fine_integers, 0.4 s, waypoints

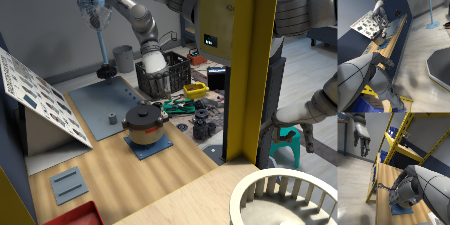R 422 21 106, 0 23 -97, 61 77 18, 0, tips 18 43 123, 20 60 124, 7 49 68, -11 47 61. L 330 369 52, 0 -1 -100, -47 88 0, 104, tips 9 10 133, 26 -112 134, 7 -112 135, -11 -43 71. Base. Camera 901 584 553, -53 -63 -56, -72 69 -8
42151,2054,10598,-9819,-28899,-3332,0,1834,4279,12266,1990,5988,12399,732,4862,6799,-1065,4655,6081,32974,36899,5202,7680,-30417,74,10370,876,1011,13281,2612,-11198,13450,682,-11238,13507,-1058,-4330,7122,0,0,0

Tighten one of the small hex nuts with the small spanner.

42380,2427,10658,-10299,-28746,-3331,0,1924,5224,11875,2110,5118,11932,731,4864,6791,-1061,4600,6154,32986,36917,5190,7680,-30416,80,10311,840,1028,13343,2609,-11215,13445,720,-11318,13545,-1056,-4330,7131,-1,5,3
